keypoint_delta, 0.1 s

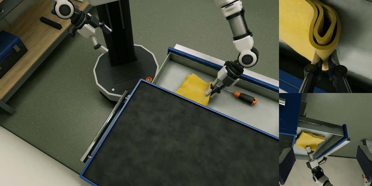R -168 685 625, 59 81 -4, 6 0 100, 95. L 271 860 462, -51 82 -27, 82 37 -43, 9. Camera 1766, -5 88 48, 100 5 0

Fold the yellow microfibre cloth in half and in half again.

R499501499500499507499499493 L494493505498499500505503496
